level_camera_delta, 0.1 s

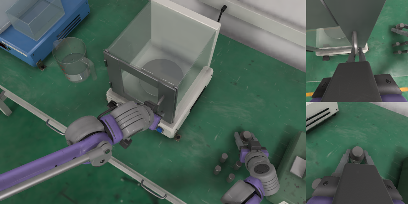R 316 1010 416, 3 61 79, 100 1 -4, 41. L 14 851 424, 31 82 48, 84 0 -54, 10. Camera 1034, 0 88 48, 100 0 0

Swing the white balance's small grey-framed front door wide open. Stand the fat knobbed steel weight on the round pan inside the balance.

R500480499500500500460 L491500490500505500490
